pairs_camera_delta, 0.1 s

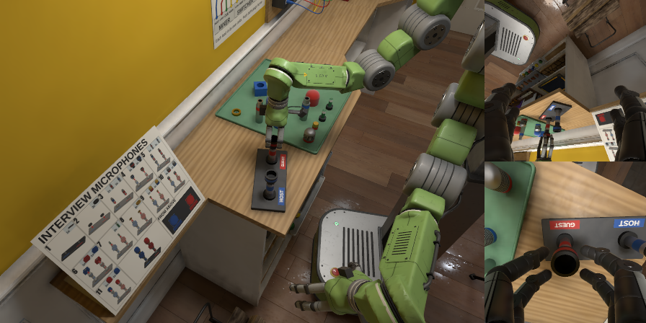R 105 -76 1144, 0 65 76, -11 75 -65, 40, tips 18 -28 146, 18 28 146, -18 28 147, -18 -28 147. L 189 276 773, -18 21 96, -94 26 -23, 126, tips 18 74 147, 18 -74 147, -18 -74 147, -18 74 147. Base. Camera 946, 0 -65 -76

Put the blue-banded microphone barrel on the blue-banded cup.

R: position x=+4 y=-15 z=-9 rotation rx=+0.0 ry=+0.1 rz=+0.0 grip=+1 thumb thumb_x=+0 thumb_y=+0 thumb_z=+0 index index_x=+0 index_y=+1 index_z=+0 middle middle_x=+0 middle_y=+0 middle_z=+0 ring ring_x=+0 ring_y=+0 ring_z=+0 | L: position x=+0 y=+0 z=+0 | base forward=+0 left=+0 turn_left=+0.0
